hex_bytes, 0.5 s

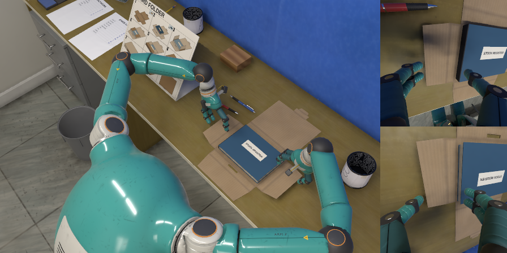R 273 1248 721, -21 95 25, -60 -32 73, 79, tips 0 -48 145, 12 48 147, -12 48 147. L 26 1250 944, 21 94 -25, 60 -33 -73, 79, tips 0 49 145, 12 -48 147, -12 -48 147. Base. Camera 1302, -5 80 60, 100 7 0

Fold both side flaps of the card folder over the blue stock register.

7FF7B08757CA80A7FE5EE8008008008008008008008008007F17B886E7DD80A806604800800800800800800800800800800800800
